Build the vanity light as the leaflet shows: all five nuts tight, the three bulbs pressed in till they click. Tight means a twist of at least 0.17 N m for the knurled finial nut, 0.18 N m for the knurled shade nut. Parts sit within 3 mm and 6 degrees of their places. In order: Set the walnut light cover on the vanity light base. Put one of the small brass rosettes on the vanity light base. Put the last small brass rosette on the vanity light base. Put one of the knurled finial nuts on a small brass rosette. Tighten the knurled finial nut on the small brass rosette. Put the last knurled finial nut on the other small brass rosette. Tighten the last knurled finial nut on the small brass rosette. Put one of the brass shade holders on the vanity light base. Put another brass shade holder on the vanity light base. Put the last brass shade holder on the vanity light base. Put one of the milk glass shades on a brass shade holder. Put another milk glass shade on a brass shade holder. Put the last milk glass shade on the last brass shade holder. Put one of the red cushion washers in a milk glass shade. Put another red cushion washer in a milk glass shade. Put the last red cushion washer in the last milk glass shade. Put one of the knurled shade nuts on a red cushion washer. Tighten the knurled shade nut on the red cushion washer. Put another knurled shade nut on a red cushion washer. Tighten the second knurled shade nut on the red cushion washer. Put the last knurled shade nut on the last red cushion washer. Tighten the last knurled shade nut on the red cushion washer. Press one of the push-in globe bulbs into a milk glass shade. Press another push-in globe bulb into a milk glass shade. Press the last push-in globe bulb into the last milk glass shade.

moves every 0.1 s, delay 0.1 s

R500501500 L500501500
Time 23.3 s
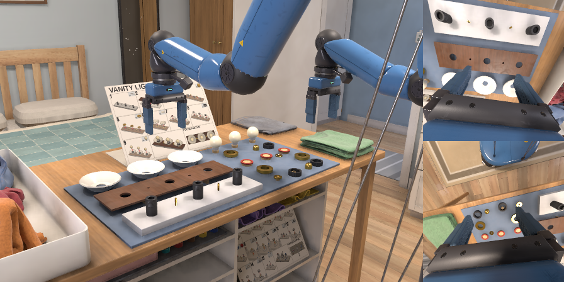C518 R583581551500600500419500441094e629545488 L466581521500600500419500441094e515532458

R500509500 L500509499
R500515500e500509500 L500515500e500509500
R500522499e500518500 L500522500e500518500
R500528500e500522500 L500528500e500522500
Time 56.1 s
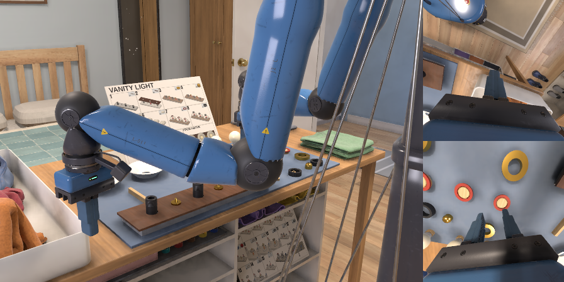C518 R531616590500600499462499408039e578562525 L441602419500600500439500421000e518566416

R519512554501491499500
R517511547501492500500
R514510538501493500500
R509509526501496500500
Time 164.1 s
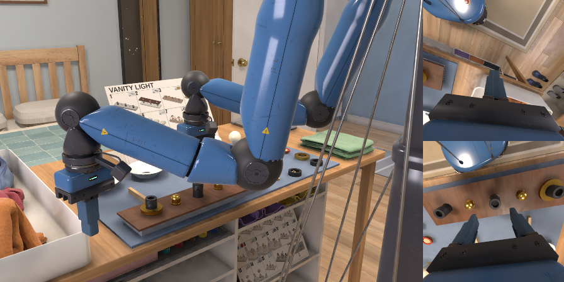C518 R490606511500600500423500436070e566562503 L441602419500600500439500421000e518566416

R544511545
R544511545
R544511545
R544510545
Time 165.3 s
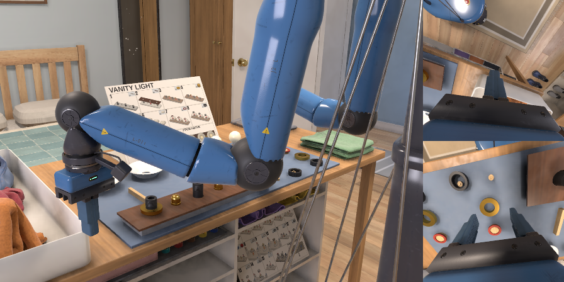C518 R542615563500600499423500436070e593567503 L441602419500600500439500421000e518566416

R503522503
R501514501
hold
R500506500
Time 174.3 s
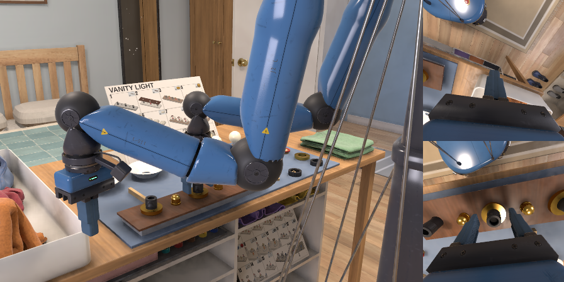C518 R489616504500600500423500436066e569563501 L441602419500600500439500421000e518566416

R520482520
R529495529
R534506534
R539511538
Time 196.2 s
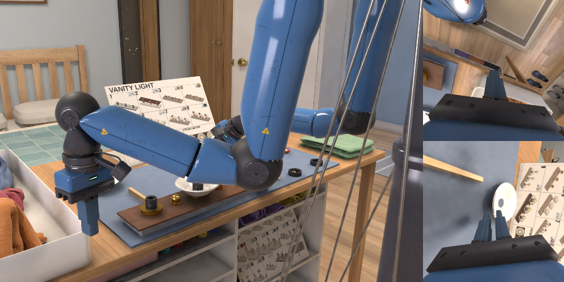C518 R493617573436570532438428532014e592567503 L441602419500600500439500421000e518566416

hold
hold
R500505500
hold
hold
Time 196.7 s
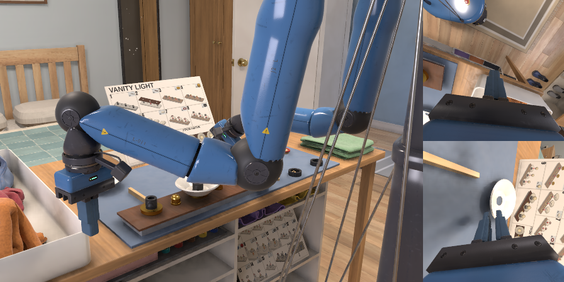C518 R493617575436569533438428532014e591567504 L441602419500600500439500421000e518566416

hold
R495512500
R490517501
R487520504
R487520505
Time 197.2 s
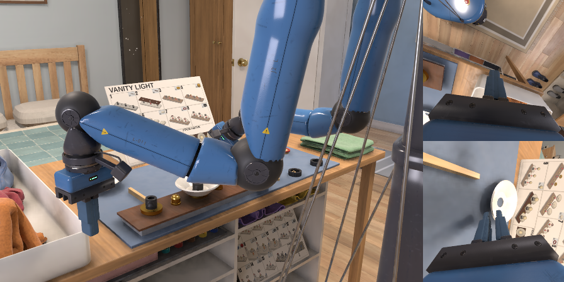C518 R491620575436569533438428532014e589567506 L441602419500600500439500421000e518566416

R489517505
R493514504
R497510502
hold
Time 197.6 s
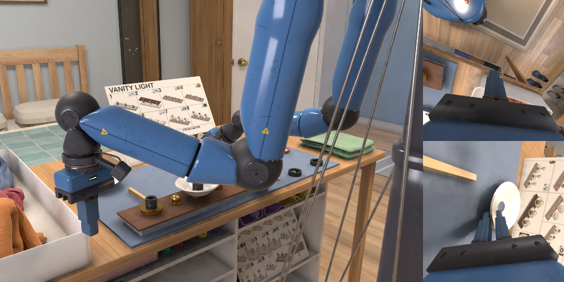C518 R486625578436570533438428532014e584566510 L441602419500600500439500421000e518566416

hold
R500505500500500500486
hold
hold
hold
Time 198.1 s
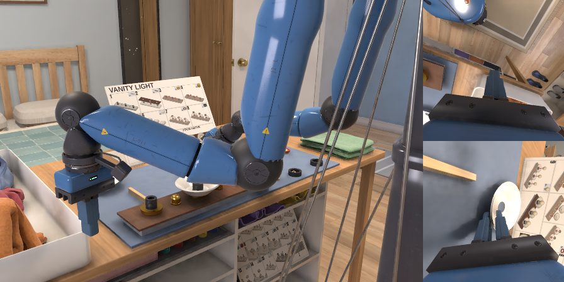C518 R485625578436569533438428532014e583566510 L441602419500600500439500421000e518566416

hold
hold
hold
hold
R502502497
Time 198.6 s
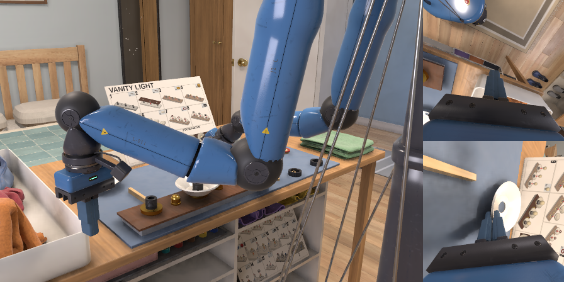C518 R486625578436570533438428532005e583566510 L441602419500600500439500421000e518566416

R505499493
R512497484
R519494475500498500500
R525490465500497500500
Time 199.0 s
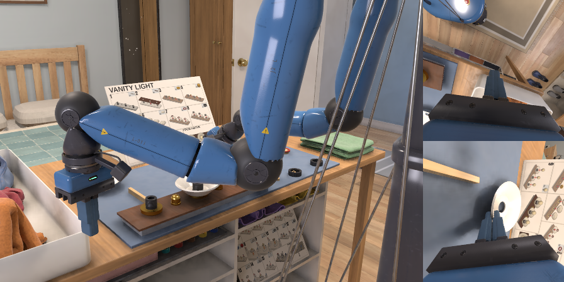C518 R488623574436570533438428532005e587567507 L441602419500600500439500421000e518566416

R530487459501497500500
R533487456501497501500
R532487455500496501500
R532487456500496500500
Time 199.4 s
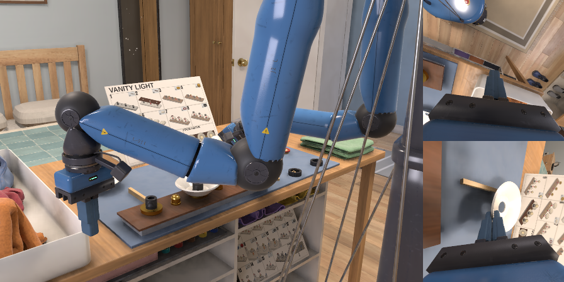C518 R501615557435570530437428529005e605566494 L441602419500600500439500421000e518566416

R532487457500497500500
R530489459500497501500
R527490462500497501500
R523493469499497500500
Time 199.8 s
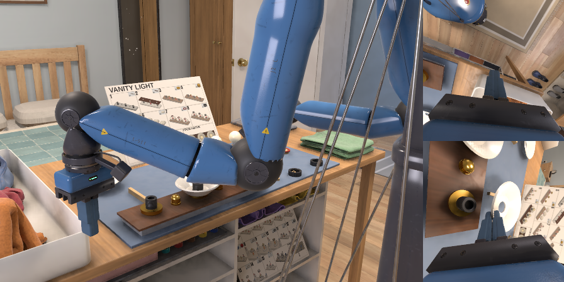C518 R515607538434570527435428526005e625561485 L441602419500600500439500421000e518566416

R517496476
R511500484500499500500
R507502491
R503504496500499501500
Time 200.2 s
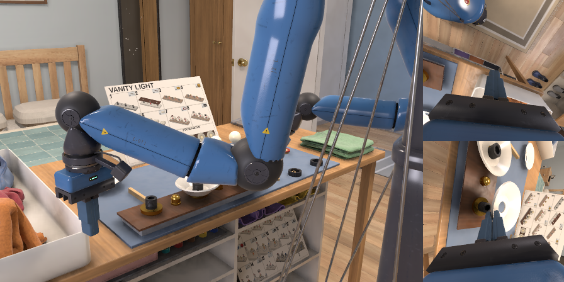C518 R523603527433570525434429525005e638555485 L441602419500600500439500421000e518566416

hold
hold
hold
R500505500
hold
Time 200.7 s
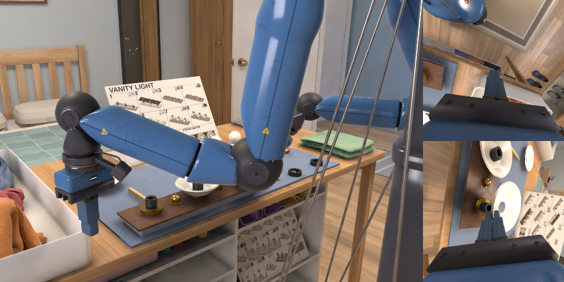C518 R524602526432570524435428524005e639555485 L441602419500600500439500421000e518566416

hold
R504511498
R509517496
R511520496
R509521496
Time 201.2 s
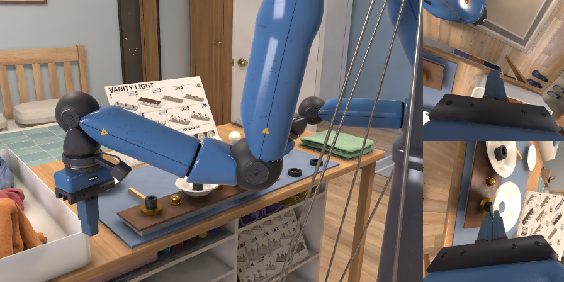C518 R527605525432570524435428524005e641554484 L441602419500600500439500421000e518566416

R506519498
R502514500
R500510500
hold
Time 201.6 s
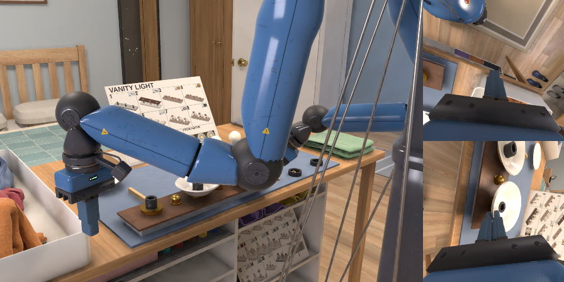C518 R529610524432570524435428524005e642553484 L441602419500600500439500421000e518566416

hold
R500505500
R500506500
R500511500
R500516500
R500516500
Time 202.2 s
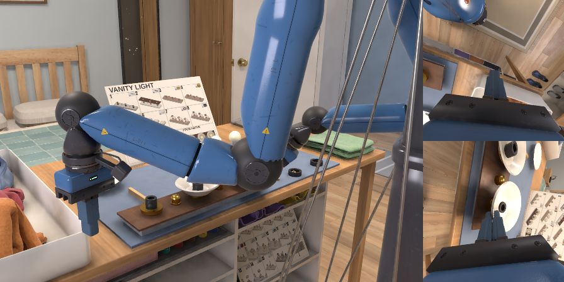C518 R529612524432570524435428524005e642553484 L441602419500600500439500421000e518566416

R500515500
hold
R500507500
R500506500
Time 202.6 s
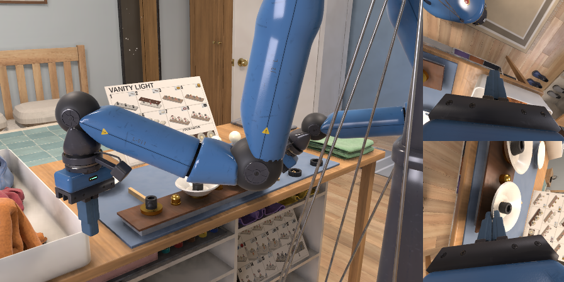C518 R529615524432570524435428524005e641553484 L441602419500600500439500421000e518566416

hold
hold
hold
R500506500500500500514
R500506500500500500509
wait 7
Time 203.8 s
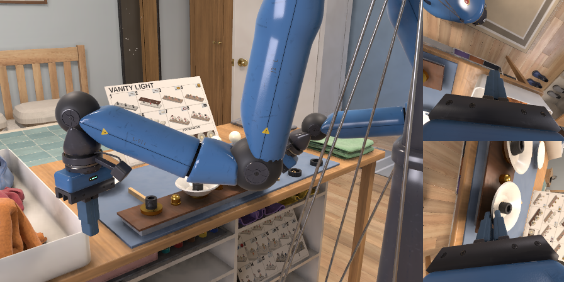C518 R529615524432569524435428524014e641553484 L441602419500600500439500421000e518566416

hold
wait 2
R505501498 L500502503499503501514
R511495496 L499500508498506502500
R516489494500498498500 L497503519496511503500
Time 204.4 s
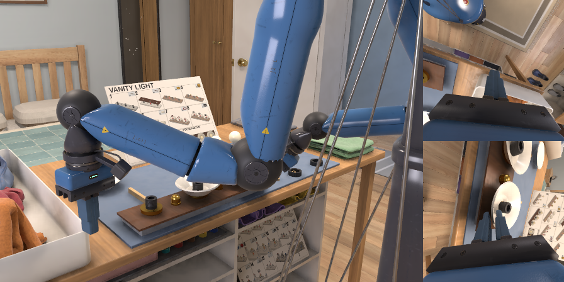C518 R530614523432570524435428524014e642553484 L440601420499600499436498423000e518566416

R518486493499496496500 L496508531495516505500
R512490498498494495500 L494511545494522508500
R504495505498492494500 L492512555493526511500
R498501516498489492500 L491513558493527512500
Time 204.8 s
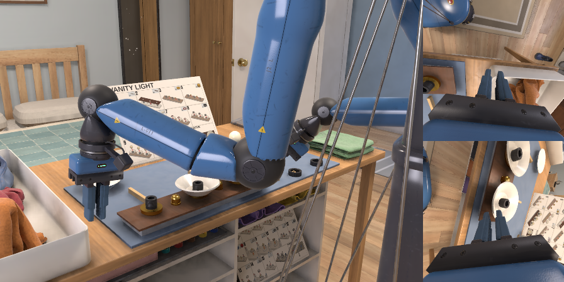C518 R537607522435574518429433520014e645549477 L438602437488599492418485445014e519566418

R495505525498486490500 L491513558495527512500
R494508536498481486500 L490512558497527512500
R494510545499477482500 L491511558498527513500
R494509553501475480500 L491512561499527514500
